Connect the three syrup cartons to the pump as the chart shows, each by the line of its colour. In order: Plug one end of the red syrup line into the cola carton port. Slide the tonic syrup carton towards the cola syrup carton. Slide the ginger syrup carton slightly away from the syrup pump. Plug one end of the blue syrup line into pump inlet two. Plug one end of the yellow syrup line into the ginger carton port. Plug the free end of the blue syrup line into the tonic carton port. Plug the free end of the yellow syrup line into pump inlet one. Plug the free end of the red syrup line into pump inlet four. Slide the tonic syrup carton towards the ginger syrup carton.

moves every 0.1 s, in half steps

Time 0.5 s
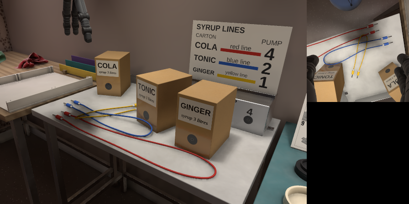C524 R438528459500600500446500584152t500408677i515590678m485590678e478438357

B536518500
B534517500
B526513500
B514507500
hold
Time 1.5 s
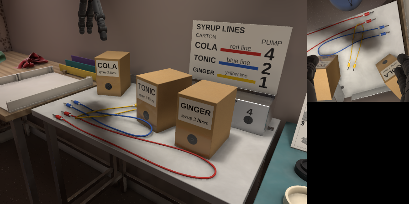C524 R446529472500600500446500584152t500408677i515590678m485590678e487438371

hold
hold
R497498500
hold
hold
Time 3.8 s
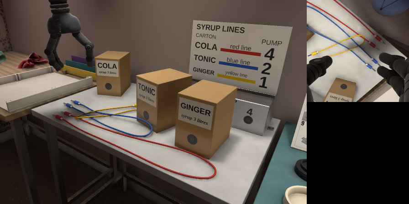C524 R426557466509599505400509502094t500436677i515552678m485552678e474429377

R457552484502448497500t500510500i500488488m500488488
R458556485504448498500t500510500i500487484m500487484e500516516
R462560487505448497500t500510498i500489488m500489488
R467562487505448497500t500511491i500497493m500497493
R468564485506448499500t500512486i500497498m500497498
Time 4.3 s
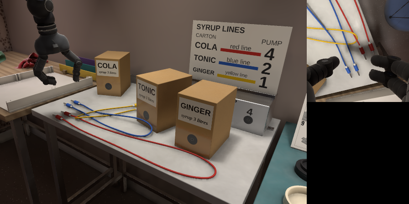C524 R414574462509599514414514451056t500453674i515532660m485532660e473433383

R472568488506450499500t500512485
R476572489506452499500t500510492i500499500m500499500e515540522
R478568493504460501500t500504502i500495499m500495499e514540524
R482558496504470501500t500498502i500499500m500499500
R488546496503480500500t500500497
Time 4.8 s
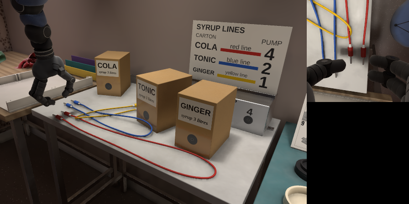C524 R408592460502598520439517422041t500465664i515529659m485529659e476443390

R495530496503490500500t500502495
R497514498t500499498
R498502499500500500500t500504498i500497499m500497499
Rt500502499i500501500m500501500
Rt500502499
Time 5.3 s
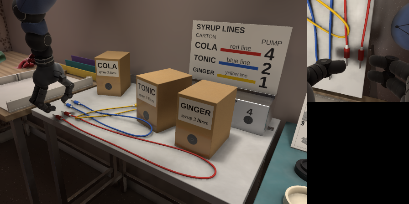C524 R408596459501598521443518420038t500468659i515529659m485529659e477447391

hold
hold
R497498500
R496498502
hold
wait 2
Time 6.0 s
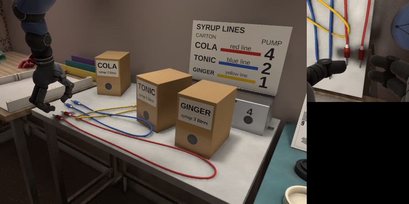C524 R408596459501598521443518420040t500468658i515530660m485530660e477447391

R507508508493500505500t500505500i500495500m500495500
R516518518484500510500
R526530528476500517500
R528536532471500520500t500503500i500496500m500496500
R524536527475500519500i500496500m500496500e518552516
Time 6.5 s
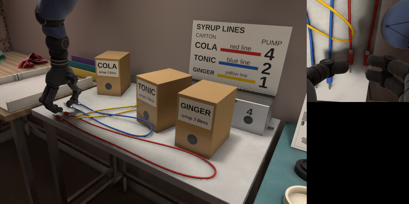C524 R413603464490599505442498419030t500473658i515525660m485525660e483456393

R517530521483500512500t500502500
R507530511t500499500i500499500m500499500
R502530507t500503498i500497499m500497499
R510522513505504497500t500500499i500499500m500499500
R517510524509510492500t500504499i500497499m500497499
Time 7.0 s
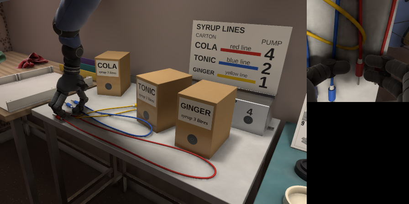C524 R415610467485599497442489419024t500475658i515522659m485522659e484464396

R519504528512512492500t500500502i500501501m500501501
R516498528512510492500t500500502
R512484520508506493500
R505468509504504495500t500499501
R498460499502500497500e496470486
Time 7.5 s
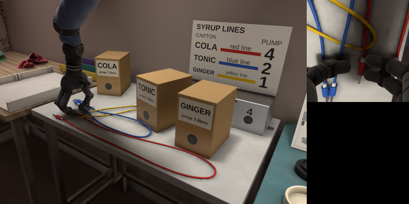C524 R420608474491599507435500424024t500476659i515522660m485522660e483462396

R490462487e497470485
R474474469500496500500e501480486
R463486453500492500500t500500499e502486488
R457494445500490500500e502490491
R457494445500492500500e503492492
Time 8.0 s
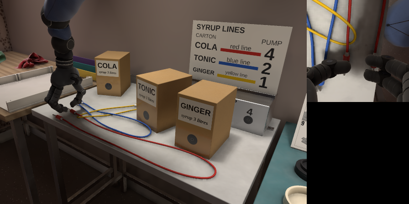C524 R414603465492599508439501421024t500476658i515522660m485522660e482455392

R464494459499494502500e500494497
R476496473497496500500e500498500
R487498487e500502500
hold
hold
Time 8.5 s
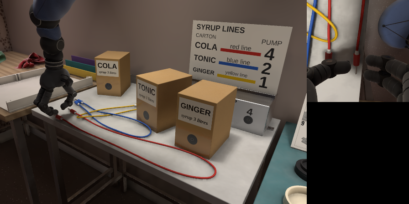C524 R408602458491599507442500419024t500476658i515522660m485522660e482454392

hold
R502514501504500498500t500499500i500501500m500501500
R504532501508498493500
R506538499507498495500
R502534501i500501500
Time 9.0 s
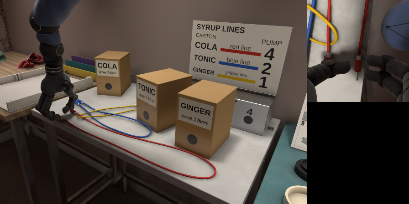C524 R410607459494599510443505418025t500475658i515523660m485523660e482457394

R504526508500502500500
R506514512500504500500
R505506509500504500500
R500508503500504500500t500499501
R498506499
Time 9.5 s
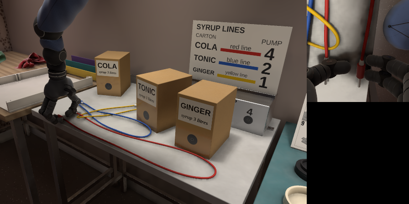C524 R411611461494599511440505420025t500476658i515523660m485523660e483461395

R498506499
hold
hold
Rt500499501
Ri500502503
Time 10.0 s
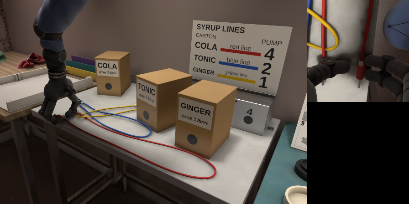C524 R411612460494599510440505420026t500475659i515523658m485523660e482461396

hold
Rt500504500i500498502m500496500
Rt500506500i500497502m500495500
Ri500496501m500495500
Rt500504500i500497502m500495500
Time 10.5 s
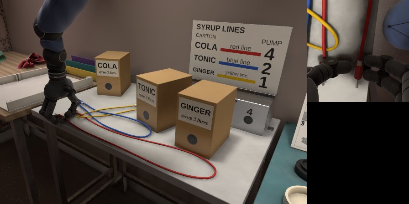C524 R411612460494599510440504420017t500480659i515520659m485519660e482461396

Rt500503500i500497502m500495500
Rt500503500i500497502m500495500
Rt500504499i500497501m500495500
Rt500499499i500496501m500500499
Rt500498499m500501499
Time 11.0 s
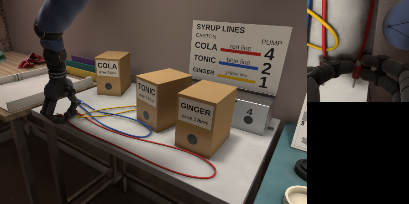C524 R411612460494599510440504420010t500482659i515515659m485515661e483461396

Ri500497501
Ri500497502
R497500500i500497501
Ri500497501
R497500500i500496501
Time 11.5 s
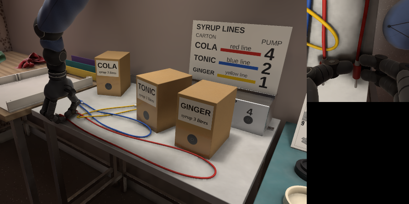C524 R411612460494599510440504420011t500480659i515511659m485516660e483461396

Ri500496501
Rt500504499i500499500m500498499
Rt500509497i500497498m500494498
Rt500513494i500493496m500490496
Rt500514493i500492495m500490495
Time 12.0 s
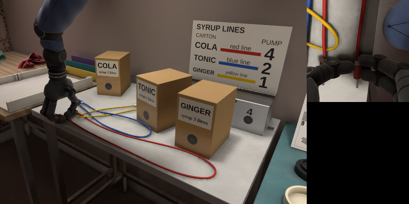C524 R411612461494599510440504420007t500482658i515509659m485515660e483461395

Ri500491495m500490495
hold
R497498500m500490495
R497494500e498494499
R498490499
R496482499
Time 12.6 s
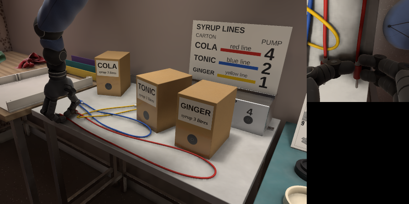C524 R411611461494599510440505420006t500483658i515510659m485514660e482460395

R497476500
R497470500
R498468499
R498468499
R497472500
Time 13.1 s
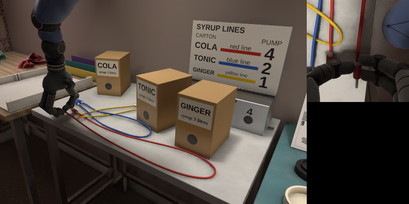C524 R411604460494599510440505420006t500483658i515510659m485514660e482455392

R497480500t500511494i500491496m500491496
R500488500t500509495i500493497m500492497
R500492500
hold
R497498500i500492496
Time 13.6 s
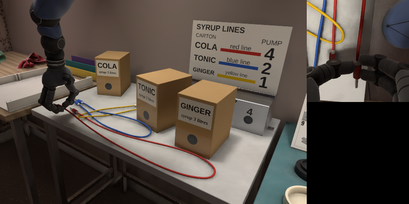C524 R411601460494599510440505420007t500483658i515510660m485515660e482453391

hold
R499496502
R505480504500506500500e499486492
R513462510500516500500
R527454524500530500500
R540456539497544500500
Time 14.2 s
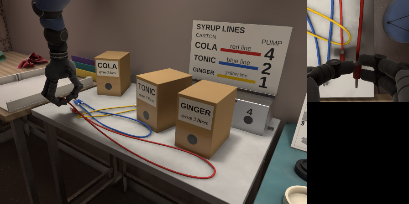C524 R416593464495599511428504431007t500483658i515510660m485515660e483450388

R551468551497552500500t500510495m500491496
R555480559497554500500t500511494i500491495m500490495e506512502
R559490567499554502500t500512493i500490494m500489494e503518510
R560496573500552500500t500513493i500489494
R555502579500550500500
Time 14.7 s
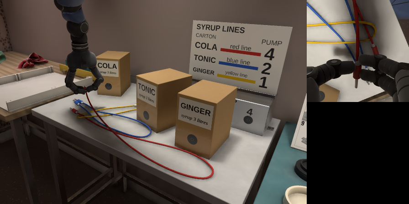C524 R431590479498599510405502469006t500484658i515510660m485514660e484453389

R545508584500550500500
R534516586500550500500
R525526584500550500500e475550554
R517536575500542500500
R510540561501530498500
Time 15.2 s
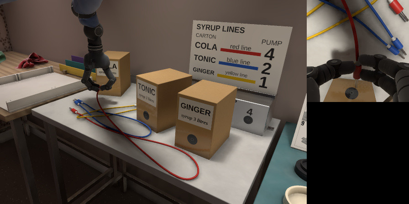C524 R441597503501600509401500516006t500484658i515510660m485514660e479465401

R506532543501518498500
R503520528
R500510513504502498500t500511494i500490495m500490495
Rt500509495i500492496m500492496
R498496499501500498500
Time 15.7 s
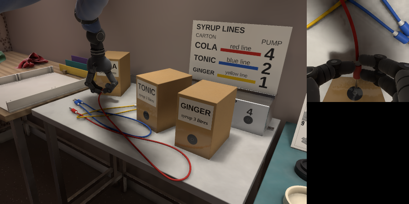C524 R442601508502600510402500522006t500484658i515510660m485515660e477471406

hold
hold
R502498507
R506498515497502500500
R505498517
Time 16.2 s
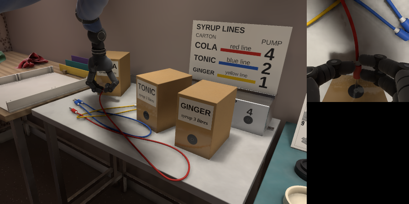C524 R443601510502600508403500522006t500484658i515510661m485515660e476472407

R503498515
R500498513
R500498513
R501498511
R501498508
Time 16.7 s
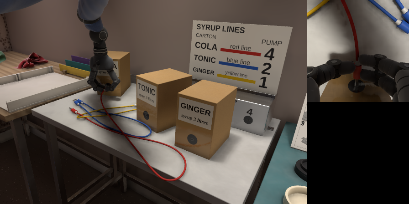C524 R444601514502600508403501522006t500484658i515510661m485515660e473473410

R501498506
hold
Rt500510495i500491495m500491496
Rt500511494i500490495m500490495
Rt500513493i500489494m500488494
R499498504
R501498511
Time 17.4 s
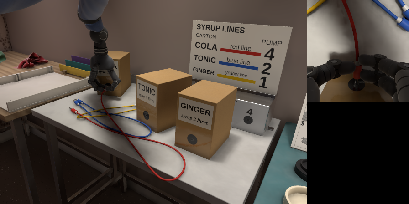C524 R444601515502600508403501522006t500484658i515510661m485514660e473473410

R504498524
R507496533
R505498532e477510520
R503500525e480506515
R502500517
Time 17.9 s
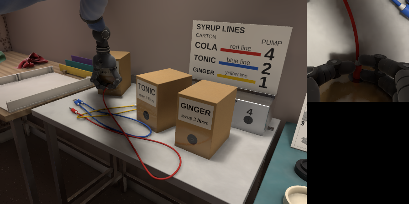C524 R445601520502600508402500522006t500484658i515510661m485514660e469475413

hold
hold
R499500502500502500500t500512494m500489495
R498498499t500497508i500506508m500504508
Rt500462522i500544522m500542521
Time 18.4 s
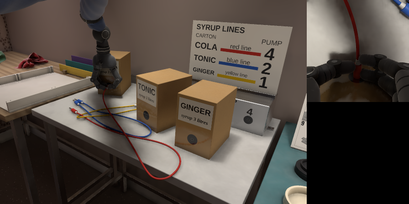C524 R445600520502600509403500522009t500483662i515512665m485516664e469474413

R498500499t500434519i500572518m500564518
R497502498t500434509i500566509m500568508
R495492496t500458497i500542496m500554494
R496474489t500482496i500518496m500536490
R500456477500502500500m500509497
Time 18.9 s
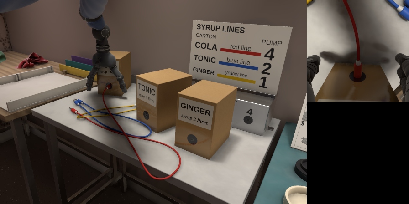C524 R445598519502600509403500523152t500410677i515588679m485598675e470473412

R518436461500506500500i500503499m500495501
R534422448497510500500m500490504
R549414442497512500500e536444442
R556414439497514500500e537444437
R564414438496516502500e539450434
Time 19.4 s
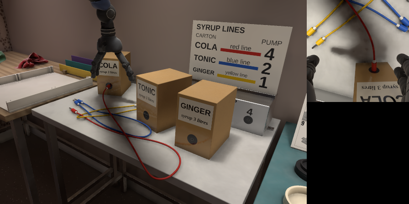C524 R457577505503600508405501532152t500409677i515589678m485589678e479459398

R570418438496516502500e538454433
R575424434496516502500e538458430
R576428433496514502500e535462431
R579430433496514502500e532464431
R582434435497512500500
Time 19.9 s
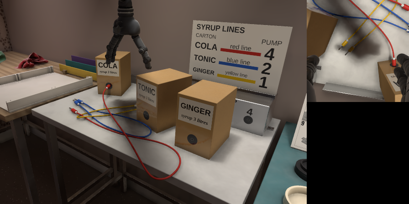C524 R477558487503600506411500545152t500409677i515589678m485589678e489447378

R584440436497510500500
R585444437497512500500
R584452436497516500500e522480443
R581464437494520501500e518484448
R577482438494528501500e512484459
